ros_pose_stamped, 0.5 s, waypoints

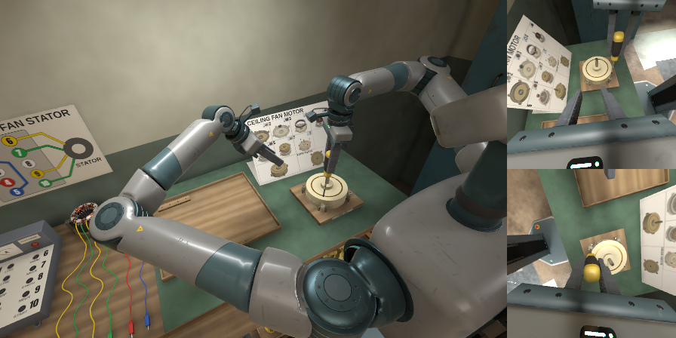R 451 -76 245, 1 3 -100, 92 -40 0, 29. L 549 76 277, 0 -65 -76, -100 1 0, 46. Base. Camera -31 391 775, 72 -29 -63, -43 -90 -8
right_pose: {position: {x: 0.4510, y: -0.0759, z: 0.2448}, orientation: {x: -0.837, y: -0.547, z: -0.015, w: 0.010}}
right_gripper: {position: 0.0289}
left_pose: {position: {x: 0.5491, y: 0.0762, z: 0.2768}, orientation: {x: 0.661, y: -0.666, z: 0.245, w: 0.244}}
left_gripper: {position: 0.0464}
base: {forward: 0.0000, left: 0.0000, turn_left: 0.000}

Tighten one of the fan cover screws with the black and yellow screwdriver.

right_pose: {position: {x: 0.4487, y: -0.0737, z: 0.2314}, orientation: {x: -0.821, y: -0.571, z: -0.005, w: -0.004}}
right_gripper: {position: 0.0000}
left_pose: {position: {x: 0.5493, y: 0.0757, z: 0.2766}, orientation: {x: 0.662, y: -0.666, z: 0.244, w: 0.244}}
